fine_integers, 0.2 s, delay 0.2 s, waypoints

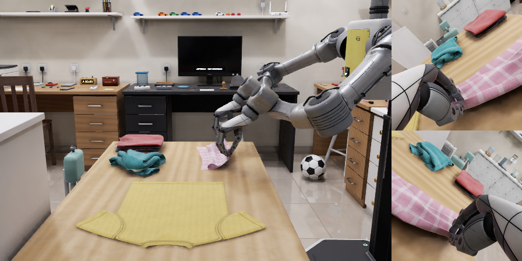R 610 -111 819, 3 0 -100, 100 6 3, 0, tips 18 46 132, 24 61 135, 7 62 135, -11 58 131. L 598 133 817, 3 0 -100, -100 -6 -3, 0, tips 18 -46 132, 24 -62 134, 7 -61 134, -11 -59 131. Base. Camera 679 1485 1222, 3 -97 -24, -100 -3 0
60980,-11120,81865,21319,22731,379,0,1804,4644,13215,2450,6119,13473,662,6204,13505,-1112,5752,13131,59759,13322,81655,-22741,21338,-359,0,1806,-4632,13181,2408,-6166,13428,657,-6149,13448,-1119,-5881,13142,0,0,0

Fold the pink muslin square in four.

63438,-11055,86435,21307,22732,458,26,1802,5448,12944,2363,5499,13257,672,5688,13341,-1114,5763,13131,62453,13365,86249,-22658,21271,-523,25,1805,-5218,12966,2383,-5736,13294,634,-5952,13339,-1119,-5781,13142,-26,-51,-2
